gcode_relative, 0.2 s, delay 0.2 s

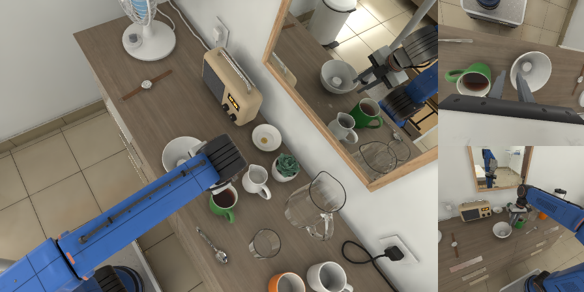R 700 38 97, 0 24 -97, -1 97 24, 30. Camera 507 -200 952, 31 31 -90, 83 -54 10

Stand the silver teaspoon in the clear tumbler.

G91 G1 X0.1 Y-0.4 Z1.3
